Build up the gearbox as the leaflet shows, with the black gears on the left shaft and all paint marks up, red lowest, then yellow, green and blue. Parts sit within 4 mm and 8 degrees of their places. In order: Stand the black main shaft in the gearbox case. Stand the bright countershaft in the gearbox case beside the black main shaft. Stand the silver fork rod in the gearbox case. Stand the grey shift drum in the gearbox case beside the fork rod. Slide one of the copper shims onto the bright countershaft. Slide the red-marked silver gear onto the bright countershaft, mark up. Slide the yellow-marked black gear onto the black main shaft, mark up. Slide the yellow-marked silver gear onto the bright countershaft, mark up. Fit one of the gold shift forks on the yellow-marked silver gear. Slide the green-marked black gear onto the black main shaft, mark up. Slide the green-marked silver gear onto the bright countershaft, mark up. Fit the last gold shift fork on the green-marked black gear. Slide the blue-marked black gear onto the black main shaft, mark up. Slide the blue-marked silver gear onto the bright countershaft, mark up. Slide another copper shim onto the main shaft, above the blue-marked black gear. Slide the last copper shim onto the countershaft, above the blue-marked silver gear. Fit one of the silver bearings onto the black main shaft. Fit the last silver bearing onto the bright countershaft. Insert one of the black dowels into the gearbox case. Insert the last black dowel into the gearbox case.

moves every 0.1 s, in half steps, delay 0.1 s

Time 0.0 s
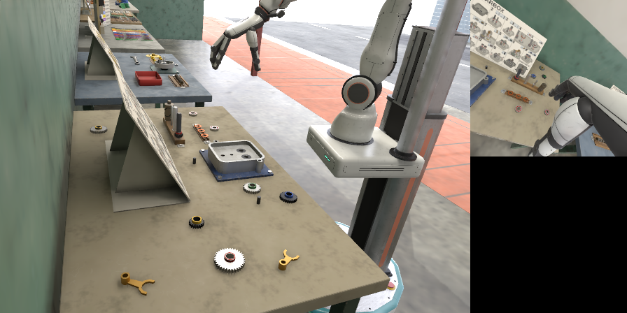C527 R512575586501600500401501485136t521485675i530648677m506649678r482650673l460647646e630489544

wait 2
Ri501500500m501500500r500485502l500497502
Ri503500500m502500500r501441491l502469509
Rm503500500r502416458l509424494
Ri503501500r503429424l511413454
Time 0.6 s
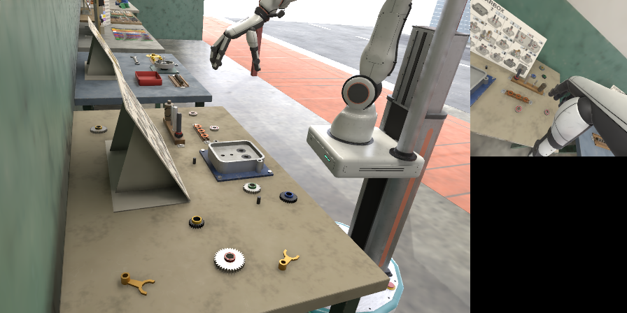C527 R512575586501600500401501485136t521485675i531648677m507649678r482627674l461638650e630489544

Rr501467433l506445432
Rr501494465l502484452
R500500500r501500492l499502479
Ri500499500r501500498l501501494
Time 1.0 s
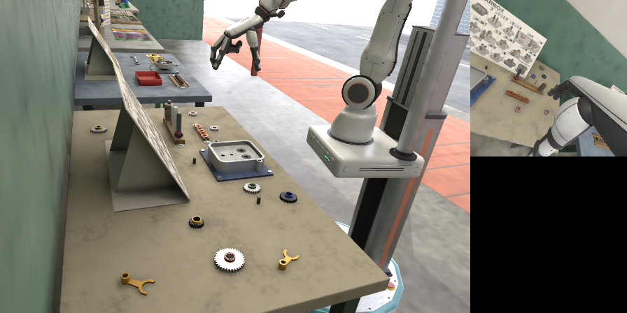C527 R512575586501600500401501485136t521484675i534648677m509649678r485557596l469554592e630489544

R492498490500502500500t500506502i500494501m500494500l501501495
R481498475500504500500t500511502i500489501m500488500
R464502457500508500500t500511501i500493499m500488500
R450510439500510500500t500511500i500496498m500488500
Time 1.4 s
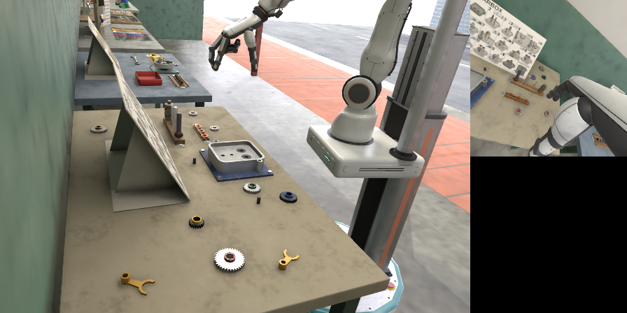C527 R509575582501600500401501487125t522492677i534637680m509640678r486557594l470555585e630489545

R442514427501512502500t500509499i500495498m500488500
R438516422499514503500t500511500i500489500m500488500
R435516420499514503500t500512500i500488500m500488500
R435516420499514503500t500512500i500487500m500488500
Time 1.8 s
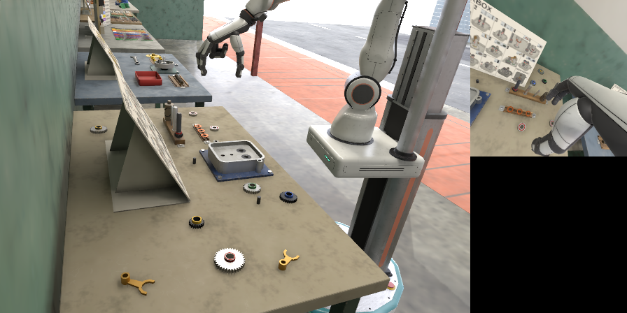C527 R496578567502600500400502497100t522505677i533627678m509626678r486557594l470555585e626489548

R436516422499512504500t500511500i500488500m500488500
R435516420499512504500t500510500i500488500m500488500
R435520420499514503500t500510500i500488500m500488500
R438522422499514503500t500510500i500488500m500488500
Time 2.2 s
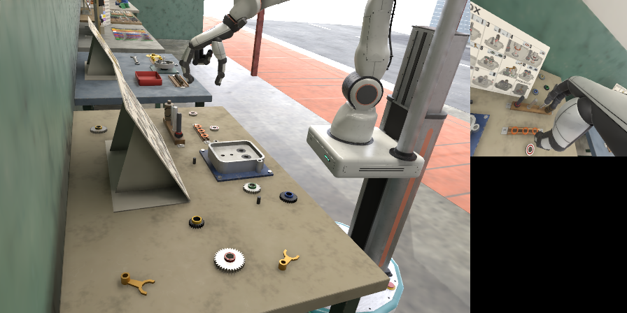C527 R484582553501600500400501506074t522518677i533613678m509612678r486557594l470555585e615489550

R441530425499514504500t500509500i500488500m500488500
R445540430499512504500t500509500i500489500m500495500
R456548445499510503500t500510500i500495500m500495500
R471554465t500502500r500500499
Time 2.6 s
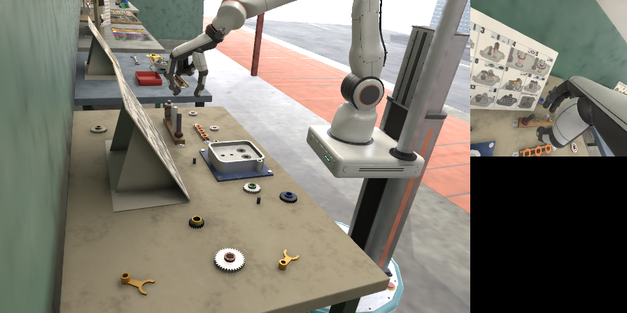C527 R470588537501600500401501517048t522529677i533598678m509598678r486557594l470555585e601491547

R485548482499502503500t501510498i499494499m500491498r500501497l500501497
R496538495t500503500i500498500m500499500r500501500l501500500
R503520501t500506499i500497499m500498499r500501500l501500500
R503508503t500513497i500495498m500496498r500501497l501500498
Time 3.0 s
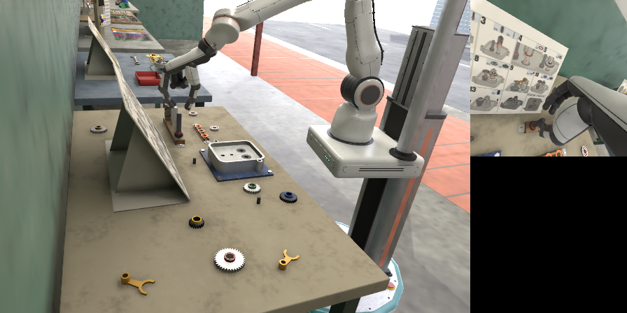C527 R466599531501600500402501519034t522538676i533593678m509593677r486557593l470556584e593494545

Rt499500500i500502500m500502500r500500501l500500501
Rl500500501
hold
hold
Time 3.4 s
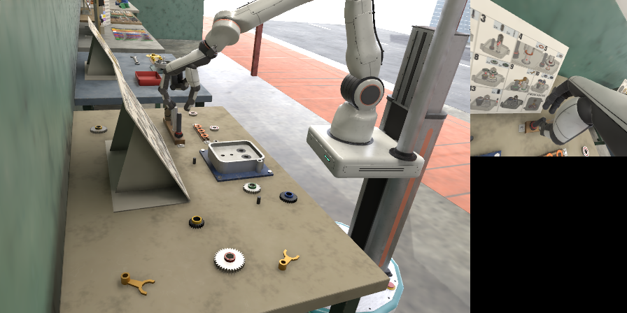C527 R466600531500600500402500519034t521540676i533595678m509595677r486557594l470556585e593494545

hold
R503496503
hold
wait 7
R502510506500502500500
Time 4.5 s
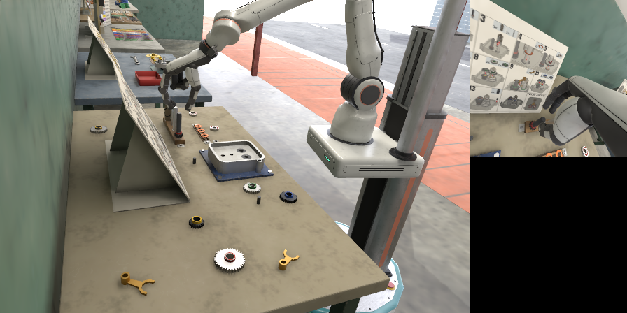C527 R466599532500600500402500519035t521539676i533595678m509595677r486557594l470556585e593493545

R499522511503502501500
R501528508
R501528504500500500500
R503528501
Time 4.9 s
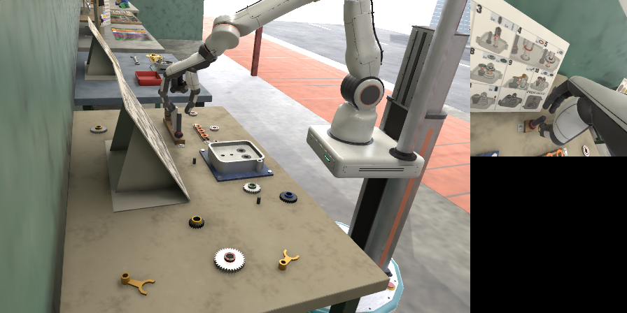C527 R466603533500600501402500520035t521539676i533595678m509595677r486557594l470556585e591494545

R503524501
R503520501
R503514501
hold
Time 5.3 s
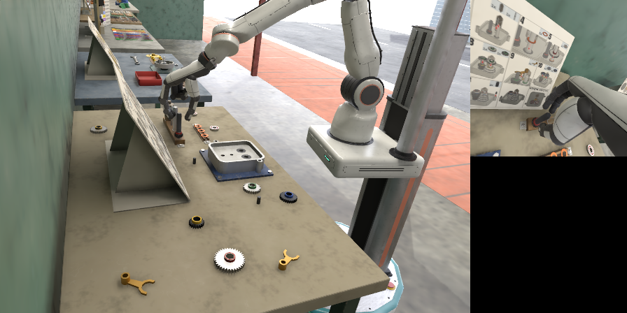C527 R466609533500600500402500520035t521539676i533595678m509595677r486557594l470556585e589495544

hold
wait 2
Rt500502500i500499500m500498500
Rt500504500i500496500m500496500
hold
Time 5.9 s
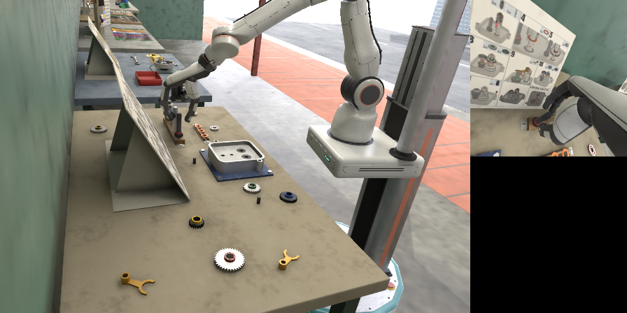C527 R466610533500600500402500520035t521539676i533595678m509595677r486557594l470556585e588495544

Rt500503500i500496500m500496500
Rt500503500i500496500m500496500
hold
Rt500503500i500496500m500496500
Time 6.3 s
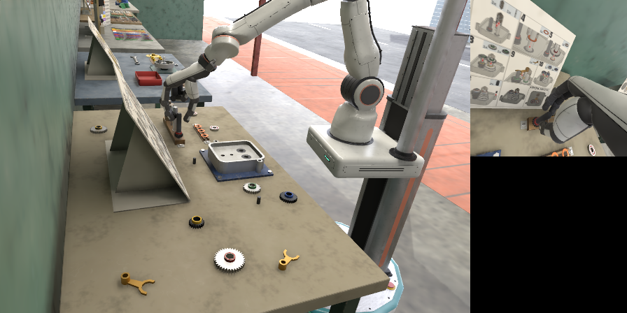C527 R466610533500600500402500520026t521543676i533590678m509590677r486557594l470556585e588495544

Rt500503500i500496500m500496500
Ri500496500
Rt500503500i500496500m500496500
Rt500503500i500496500m500496500
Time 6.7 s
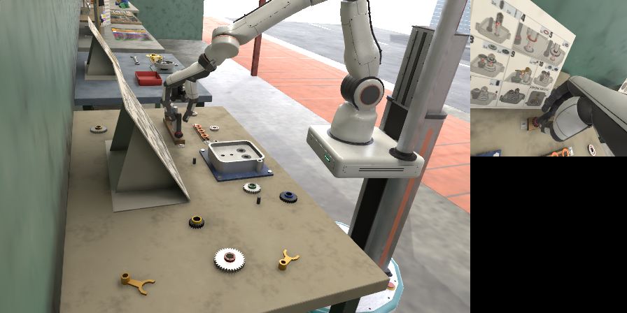C527 R466610533500600500402500520017t521547676i533585678m509585677r486557594l470556585e588495544

Rt500503500i500496500m500496500
Rt500503500i500496500m500496500
Rt500503500i500496500m500496500
Rt500499500i500498500m500501500
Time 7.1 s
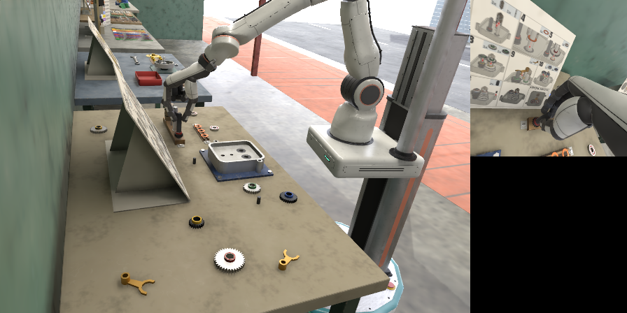C527 R466610533500600500402500520011t521549676i533581678m509581678r486557594l470556585e588495544

Rt500504499i500499499m500499499r500500499l500500499
Rt501509497i499497498m500497498r500500496l500500496
Rt501511497m500496498l501500496
Rt501507498r500500496l501501496
Rr500500496l501501496
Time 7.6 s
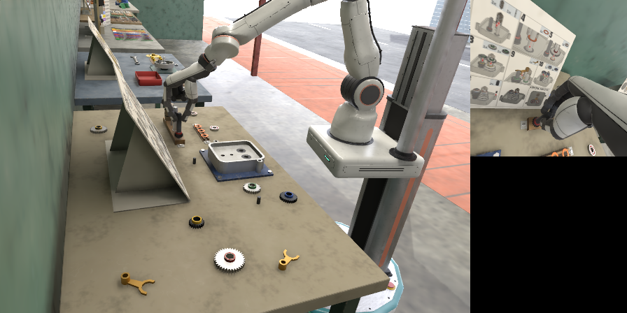C527 R466610533500600500402500520008t522551676i533580677m509580677r486557591l470556582e588495544

R500496500r500500496
R500482500r500501496l501501497
R503466501r500501496l500501497
R503456501
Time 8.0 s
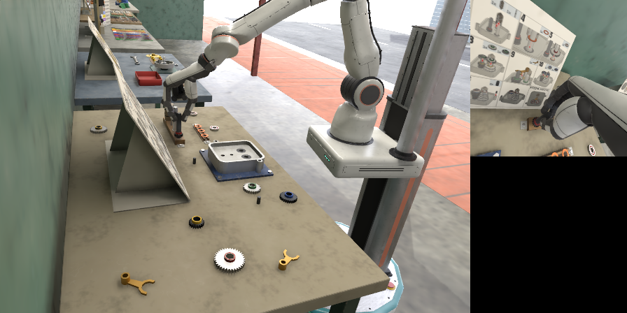C527 R466609533500600500402500520008t522551676i533580677m509580677r486557586l470557577e589495544

R506454498t500508498i499495499m500496499r499501496l500501497
R520448489t500510497m500495498l500501497
R539442478r499501497
R562454464t501511497i499494498m500494498r500502498l500501498
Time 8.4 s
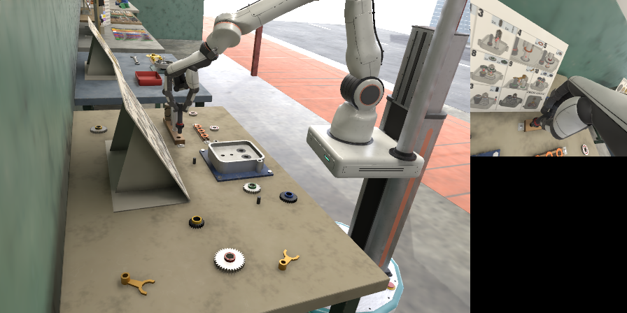C527 R467600532500600500402500520007t522551676i533580678m509580678r486559582l469558574e594493545

R579468452
R588482447r500502499
R590490447
R590498447
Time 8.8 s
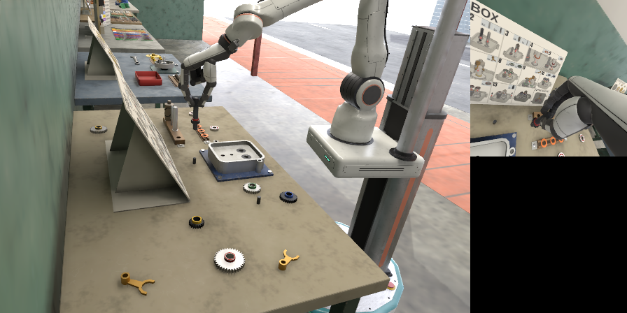C527 R483592522499600501402499520007t522552676i534579678m509580678r486560580l469559572e609489546

R592498446
R592500446
R590500447
R590502447501500496500
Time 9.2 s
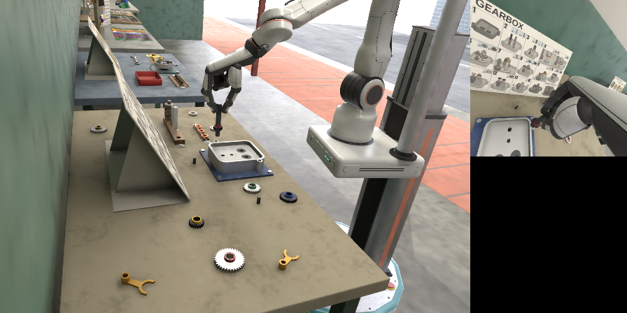C527 R502592511498600501402498520007t522552676i534579678m509580678r486561580l469559572e622489550

R584504449
R574514456
R554522467499500496500
R532528481
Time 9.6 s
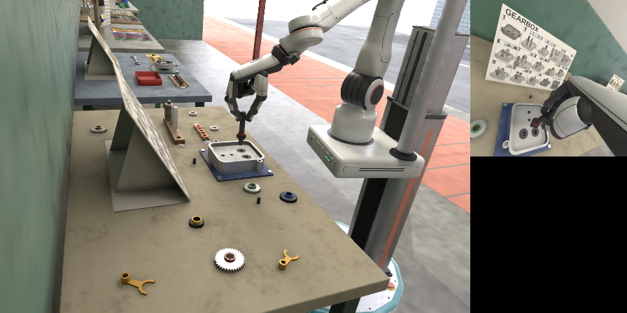C527 R519593500498600502402498521007t522552676i534579678m509580678r486561580l469559572e629489555

R514526491
R504516501
R501504502
hold
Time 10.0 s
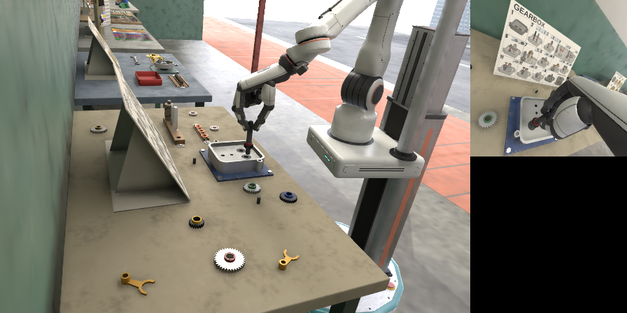C527 R524598497500600501402499521007t522552676i534579678m509580678r486561580l469559572e628489555

hold
hold
hold
R500500500m499494497
hold
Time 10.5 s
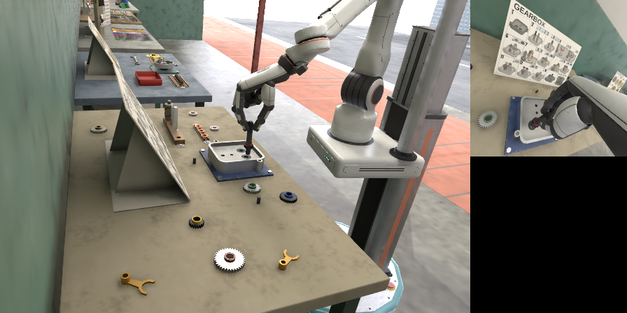C527 R524598497500600501402500521007t522552676i534579678m509580678r486561580l469559572e628489555

hold
hold
hold
hold
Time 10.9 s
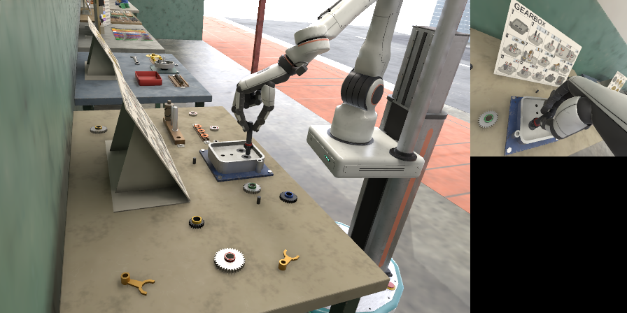C527 R524599497500600501402500521006t522552676i534579678m508580678r486561580l469559572e628489554

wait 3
R499500504500498500500
R500502506499496503500
R500504506499496503500
R502504506499496503500
R500504506499496503500
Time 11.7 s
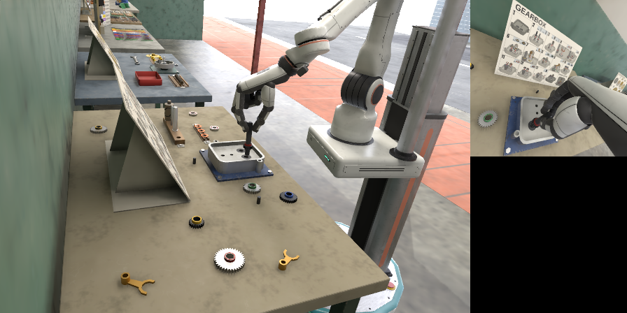C527 R524599498499600501402499519006t522552676i534579678m508580678r486561580l469559572e629489555

R500504506499496503500
R502506506
R501508504
R501508502
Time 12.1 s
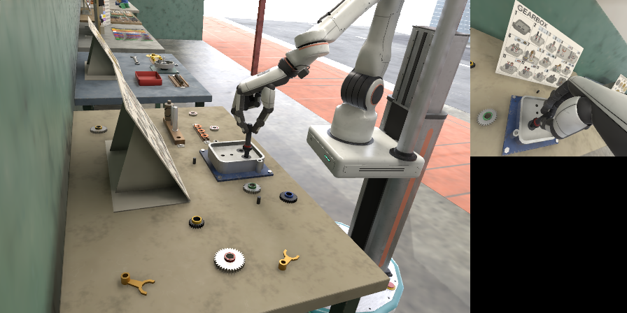C527 R524601499498600500401498516006t522552676i534579678m508580678r486561580l469559572e629489555

R500508500
hold
hold
hold
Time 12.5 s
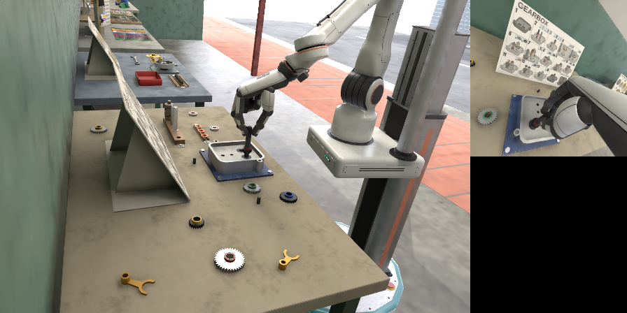C527 R524603499498600500401498516006t522552676i534579678m508580678r486561580l469559572e628489555

R501506502
R501514502500498500500
R501518502
R501514502
